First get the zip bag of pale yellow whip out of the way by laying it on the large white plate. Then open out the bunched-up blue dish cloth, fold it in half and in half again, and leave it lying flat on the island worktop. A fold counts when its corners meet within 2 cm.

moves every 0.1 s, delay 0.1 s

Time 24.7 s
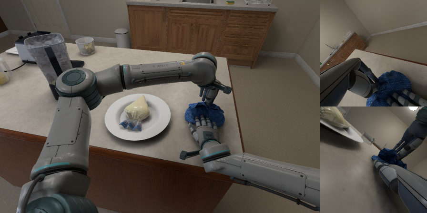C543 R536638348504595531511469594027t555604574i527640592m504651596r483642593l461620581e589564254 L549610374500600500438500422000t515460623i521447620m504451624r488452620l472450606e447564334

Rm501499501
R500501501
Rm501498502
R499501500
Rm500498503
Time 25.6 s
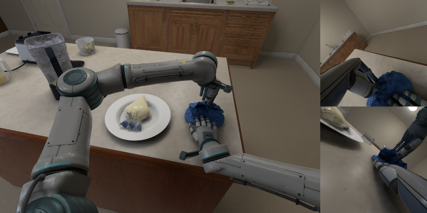C543 R536639348504595532511468594028t555604574i527641591m504651595r483642592l461620581e589565254 L549609377498600498438498422000t515460623i521447620m504451624r488452620l472450606e449564335

Rm501496505 L507501518496499503500
L507502520496498503500
Ri500499501r500499501 L507503520496498503500
Ri500499502m500495506 L507504520496499503500
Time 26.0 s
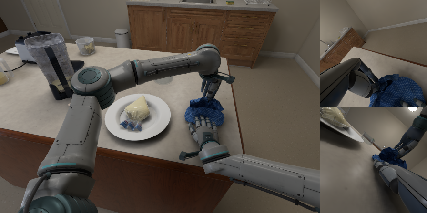C543 R536639348504595532511468594027t555604574i527640591m504651595r483642592l461620581e589565254 L552610384494599492440490421000t515460623i521447620m504451624r488452620l472450606e459563335

Ri500498502r499499500 L506507519496499503500
Ri500499502m500494507r500498501 L506511517496498503500
Rr500498501 L505514515497498503500
Ri500499502m501494507 L504516514497498503500
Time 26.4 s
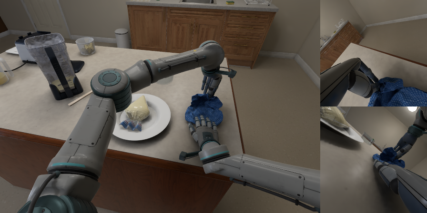C543 R536639348504595532511468594027t555604574i527641592m504651595r482641592l461620581e589565254 L555614391489598485442482421000t515460623i521447620m504451624r488452620l472450606e470565334

R500504500 L504516512496498503500e523513496
Rm501494507r500499502 L504516512497499503500
Rm501493507 L503512508498499502500
Ri500498502 L501505504
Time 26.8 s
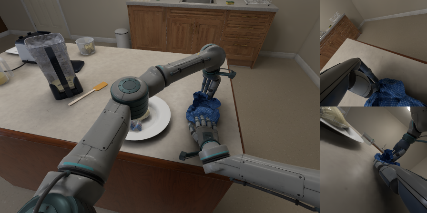C543 R536638348504594533511467594027t555604574i527640592m504651596r482641592l461620581e589565254 L556620396486597480444476421000t515460623i521447620m504451624r488452620l472450606e480570333

Rm501493508r500498503
Rr500499502
hold
Ri500499501
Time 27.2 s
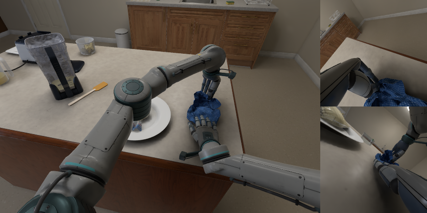C543 R536638348504594533511467594026t555604574i527640593m505650596r482641593l461620581e589565254 L556620396486597480445476420000t515460623i521447620m504451624r488452620l472450606e480570333

hold
L500501502
hold
hold
Rm500493508r500499501 L501503502
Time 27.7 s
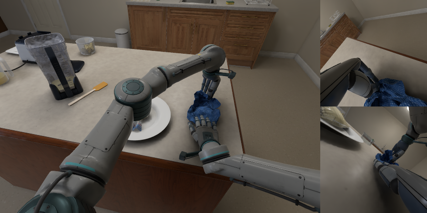C543 R536638348504594533511467594026t555604574i527640592m505650596r482641593l461620581e589565254 L556620396486597480445476420000t515460623i521447620m504451624r488452620l472450606e480570333

L501504504t501489495i500503499m500502498r499497501l499497501
L502504505t500501498i500494501m500489501r499489501l498489502
Ri500500501 L502503505t500513499i500490502m500483500r500481500l499483502
L501502504t500516500i500486502m500481499r500482499l500484501
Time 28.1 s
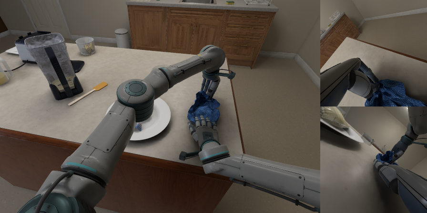C543 R536638348504594533511467594026t555604574i527640592m504650597r482641593l461620581e589565254 L557621398486597480445476420000t515460621i521444621m504445624r487445621l471443608e483571332

Rm501492508 L501500503t500515500i500487501l501491500
L502499503t500507500i500492500r500494499l502495500
L501499503t500502500l501496500
Rr501500500
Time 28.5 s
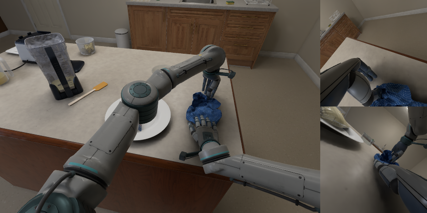C543 R536638348504594533511467594026t555604574i527640593m504650596r482641593l461620581e589565254 L557621399486597480445476420031t515476622i521431623m504430623r487430619l472430608e485571331

Ri500499500
Ri500500499m500492509 Lt500499500
Ri500500499
L500498501
Rr500499501 L500485501502502498500
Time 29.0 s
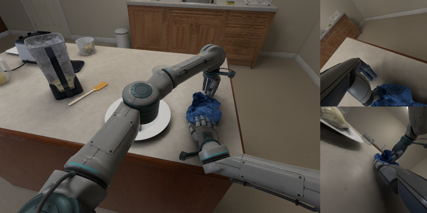C543 R536638348504594533511467594027t555604574i527640592m504650596r483641593l461620581e589565254 L557621399486597480445476420031t515475622i521430623m504430622r487429619l473428608e485571331

L500471501505505496500
L497470500506509495500
Ri500500501 L494477497505514495500
Rr499500500 L493484496504517495500
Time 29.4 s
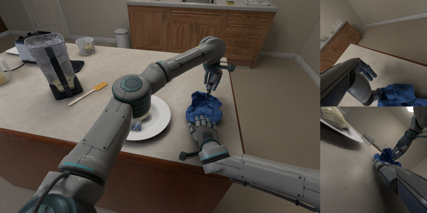C543 R536638348504594533511467594027t555604574i527640592m504650596r483641593l461620581e589565254 L556610399490599489435485425030t515475622i521430623m504430622r487429619l473428608e475566334

L493488496503517495500e475504505
Rm501491510 L493491496503517495500
Ri500500499 L492493497503517495500
Ri500501499 L492491496503517495500
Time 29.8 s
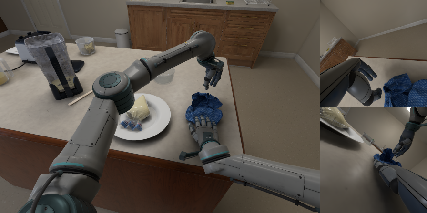C543 R536638348504594533511467594027t555604574i527640592m504650596r482641593l461620581e589565254 L553605397495600496417494445030t515475622i521430623m504430622r487429619l473428608e465567335

Ri500499500 L493492496503516496500
Ri500500501r501500500 L496496498502510498500
hold
L501501501
